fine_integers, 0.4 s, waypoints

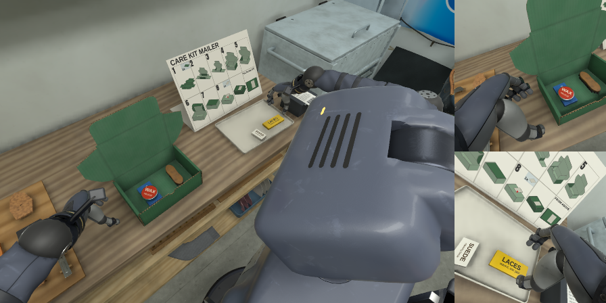R 463 -553 918, 0 0 -100, 99 -14 0, 58, tips 15 10 125, 24 84 126, 6 83 125, -10 40 66, -22 39 59. L 483 173 981, -4 -41 -91, -100 8 1, 62, tips 15 -8 124, 21 -85 126, 4 -85 125, -13 -86 121, -28 -88 109. Base. Camera 83 173 1578, 42 -47 -78, -72 -70 4
46316,-55313,91754,23746,20536,14,5840,1485,1005,12456,2379,8352,12558,644,8338,12537,-979,4012,6580,-2169,3949,5925,48259,17261,98075,18994,-20579,3991,6228,1508,-806,12423,2112,-8518,12556,379,-8549,12526,-1271,-8554,12135,-2760,-8763,10930,0,0,0

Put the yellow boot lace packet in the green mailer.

46263,-55185,83923,23530,20808,-9,5830,1420,920,12452,2401,8347,12557,646,8291,12535,-980,4015,6563,-2153,3949,5930,48279,17259,98069,18996,-20579,3990,6250,1490,-776,12421,2107,-8508,12555,382,-8544,12529,-1276,-8571,12136,-2760,-8759,10932,7,0,1
